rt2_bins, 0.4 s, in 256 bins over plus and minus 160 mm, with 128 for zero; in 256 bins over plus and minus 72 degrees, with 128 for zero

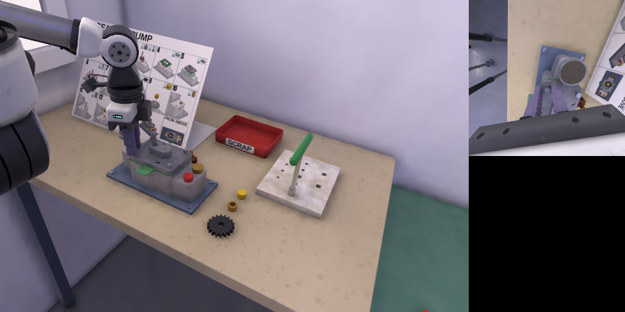R 559 117 102, 0 -1 -100, 91 41 0, 19. Base. Camera 124 -336 517, 74 34 -58, 46 -88 7

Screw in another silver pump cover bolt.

0 129 128 128 128 128 128 236 128 128 128
